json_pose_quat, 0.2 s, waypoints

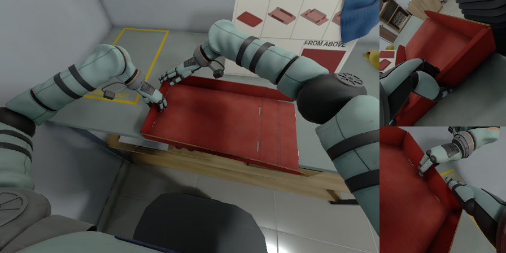R 571 136 824, -2 12 -99, -17 98 12, 24, tips 46 87 63, 23 120 81, 4 128 86. L 466 217 800, 1 8 -100, 5 100 8, 3, tips 13 -30 103, 18 -45 104, 5 -46 104. Base. Head 12 48. Camera 198 17 1237, 44 14 -89, 20 -98 -5
{"right": {"position": [0.571, 0.136, 0.824], "rotation": [0.005, 0.086, -0.994, -0.062], "gripper": 0.024, "thumb": [0.046, 0.087, 0.063], "index": [0.023, 0.120, 0.081], "middle": [0.004, 0.128, 0.086]}, "left": {"position": [0.466, 0.217, 0.800], "rotation": [0.002, 0.026, 0.999, 0.041], "gripper": 0.003, "thumb": [0.013, -0.030, 0.103], "index": [0.018, -0.045, 0.104], "middle": [0.005, -0.046, 0.104]}, "base": [0.000, 0.000, 0.000], "head": [0.207, 0.838]}

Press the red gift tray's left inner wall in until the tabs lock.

{"right": {"position": [0.572, 0.137, 0.820], "thumb": [0.046, 0.088, 0.063], "index": [0.023, 0.121, 0.081], "middle": [0.004, 0.129, 0.086]}, "left": {"position": [0.466, 0.218, 0.797], "rotation": [0.001, 0.027, 0.999, 0.042], "gripper": 0.000, "thumb": [0.017, -0.057, 0.089], "index": [0.016, -0.024, 0.091], "middle": [0.004, -0.040, 0.101]}, "head": [0.204, 0.838]}
